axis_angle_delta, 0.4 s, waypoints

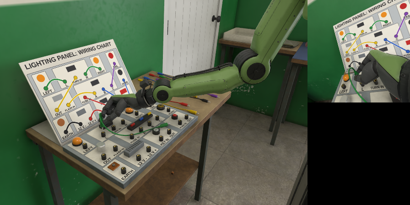R 645 -123 903, 61 56 -57, 69 -73 2, 0, tips 15 36 125, 16 58 126, 7 45 63, -10 43 56. Camera 446 550 1332, 4 -88 -47, -100 -5 1

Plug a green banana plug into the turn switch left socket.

position: 0.0 0.0 -0.8; rotation: 0.57 -0.45 -0.69 0.6; gripper: 0.0; thumb: 0.2 1.5 -0.5; index: 0.2 -1.6 -0.6; middle: 0.0 0.0 0.0; ring: 0.0 0.0 0.0
